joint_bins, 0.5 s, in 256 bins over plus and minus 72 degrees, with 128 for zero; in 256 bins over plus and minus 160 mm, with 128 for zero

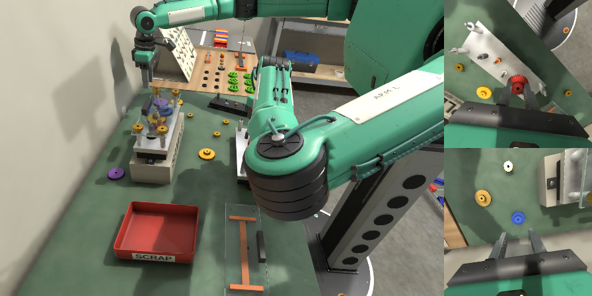R joints 80 24 -89 55 84 -81 31, 767 -224 135, 1 0 -100, 0 100 0, 46. L joints 68 26 -93 124 66 -91 131, 380 40 114, 0 0 -100, -55 84 0, 25. Torso joints 709. Base. Camera 519 657 552, -5 -79 -62, -99 -2 10

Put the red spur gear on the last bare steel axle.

128 128 128 128 128 128 128 106 127 128 127 127 127 129 127 1 128 128 128 128
